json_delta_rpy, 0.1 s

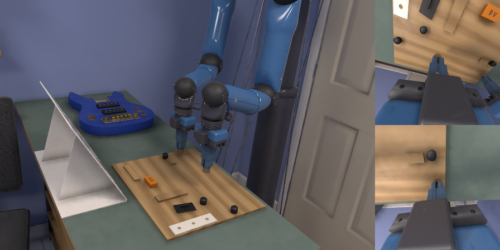R 372 132 48, 0 0 -100, 31 -95 0, 4. L 377 382 109, 0 0 -100, 34 -94 0, 5. Base. Camera 812 1263 652, -35 -85 -40, -94 35 7

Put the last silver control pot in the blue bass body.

{"right": {"position": {"x": 1.7, "y": -6.6, "z": 12.6}, "rotation": {"roll": 0.0, "pitch": 0.0, "yaw": 0.3}, "grip": 0.00}, "left": {"position": {"x": 1.5, "y": -10.0, "z": -0.1}, "grip": 0.00}}
